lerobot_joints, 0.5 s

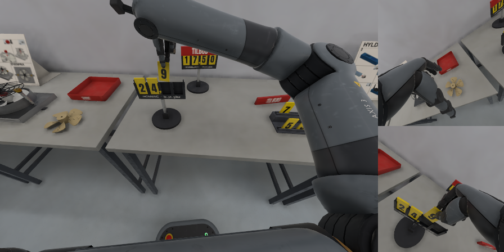R joints 96 39 -60 98 65 -95 82, 600 47 281, 5 9 -99, 100 -9 5, 0, tips 17 38 123, 24 55 124, 6 53 125, -14 42 56. L joints 29 96 20 90 92 -101 9, 469 522 372, 0 0 -100, -100 0 0, 96, tips 17 13 122, 29 -106 123, 6 -107 125, -18 -107 121. Torso joints 556. Base. Camera 129 -6 459, 67 -5 -74, -8 -100 0
{"right_j1.pos": 96.2, "right_j2.pos": 39.0, "right_j3.pos": -59.5, "right_j4.pos": 98.0, "right_j5.pos": 64.9, "right_j6.pos": -95.1, "right_j7.pos": 81.9, "right_grip.pos": 0, "right_thumb_x.pos": 16.8, "right_thumb_y.pos": 37.8, "right_thumb_z.pos": 123.2, "right_index_x.pos": 24.2, "right_index_y.pos": 54.6, "right_index_z.pos": 124.5, "right_middle_x.pos": 5.6, "right_middle_y.pos": 53.1, "right_middle_z.pos": 124.7, "right_ring_x.pos": -13.5, "right_ring_y.pos": 42.4, "right_ring_z.pos": 56.5, "left_j1.pos": 28.6, "left_j2.pos": 95.5, "left_j3.pos": 20.0, "left_j4.pos": 90.4, "left_j5.pos": 92.2, "left_j6.pos": -100.6, "left_j7.pos": 9.5, "left_grip.pos": 100, "left_thumb_x.pos": 16.9, "left_thumb_y.pos": 12.6, "left_thumb_z.pos": 122.0, "left_index_x.pos": 29.1, "left_index_y.pos": -106.0, "left_index_z.pos": 123.5, "left_middle_x.pos": 5.6, "left_middle_y.pos": -106.9, "left_middle_z.pos": 124.6, "left_ring_x.pos": -18.0, "left_ring_y.pos": -107.0, "left_ring_z.pos": 121.0, "t1.pos": 555.9, "forward.pos": 0.0, "left.pos": 0.0, "turn_left.pos": 0.0}

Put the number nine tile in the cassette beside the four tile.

{"right_j1.pos": 95.3, "right_j2.pos": 39.6, "right_j3.pos": -59.2, "right_j4.pos": 98.9, "right_j5.pos": 64.9, "right_j6.pos": -94.0, "right_j7.pos": 80.5, "right_grip.pos": 0, "right_thumb_x.pos": 18.6, "right_thumb_y.pos": 52.4, "right_thumb_z.pos": 118.2, "right_index_x.pos": 23.2, "right_index_y.pos": 46.9, "right_index_z.pos": 121.6, "right_middle_x.pos": 5.6, "right_middle_y.pos": 45.3, "right_middle_z.pos": 120.8, "right_ring_x.pos": -13.4, "right_ring_y.pos": 42.4, "right_ring_z.pos": 56.4, "left_j1.pos": 28.6, "left_j2.pos": 95.5, "left_j3.pos": 20.0, "left_j4.pos": 90.4, "left_j5.pos": 92.3, "left_j6.pos": -100.6, "left_j7.pos": 9.5, "left_grip.pos": 100, "left_thumb_x.pos": 16.8, "left_thumb_y.pos": 12.6, "left_thumb_z.pos": 122.0, "left_index_x.pos": 29.1, "left_index_y.pos": -106.0, "left_index_z.pos": 123.5, "left_middle_x.pos": 5.6, "left_middle_y.pos": -106.9, "left_middle_z.pos": 124.6, "left_ring_x.pos": -18.0, "left_ring_y.pos": -107.0, "left_ring_z.pos": 121.0, "t1.pos": 555.8, "forward.pos": 0.0, "left.pos": 0.0, "turn_left.pos": 0.0}
